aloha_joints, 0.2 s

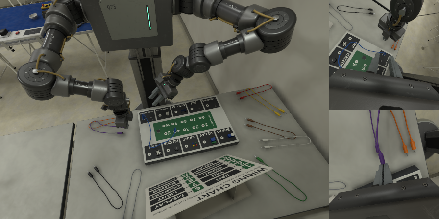R joints 84 8 -115 106 -71 -12 102, 415 -97 68, 0 -8 -100, -100 8 0, 2. L joints 96 37 -120 138 -24 -24 -75, 379 64 220, 14 -66 -74, -92 -36 15, 27. Torso joints 797. Base. Camera 862 130 831, -57 -2 -82, 5 100 -6
[1.669, 0.653, -2.089, 2.404, -0.416, -0.418, -1.310, 0.24, 1.466, 0.141, -2.010, 1.845, -1.235, -0.209, 1.782, 0.02, 0.797, 0.000, 0.000, 0.000]

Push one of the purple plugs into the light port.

[1.570, 0.817, -2.034, 2.204, -0.228, -0.077, -1.457, 0.24, 1.569, 0.043, -2.073, 1.846, -1.230, -0.138, 1.570, 0.00, 0.796, 0.000, 0.000, 0.000]
